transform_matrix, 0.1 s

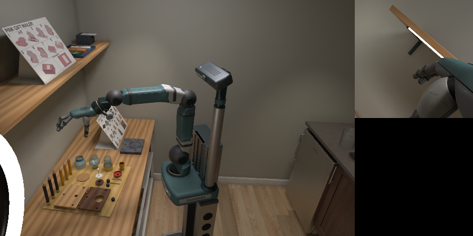R 581 53 638, 44 6 -90, 90 2 44, 96, tips 15 -11 123, 24 105 124, 6 106 125. Base. Camera 454 1134 1252, -28 -84 -47, -96 29 4
matrix: -0.047 0.896 0.441 0.581 0.998 0.022 0.061 0.053 0.045 0.443 -0.895 0.638; gripper: 0.096; thumb: 0.015 -0.011 0.123; index: 0.024 0.105 0.124; middle: 0.006 0.106 0.125
base: 0.000 0.000 0.000

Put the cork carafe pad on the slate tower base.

matrix: 0.033 0.912 0.410 0.591 0.999 -0.047 0.022 0.011 0.039 0.409 -0.912 0.600; middle: 0.006 0.105 0.125
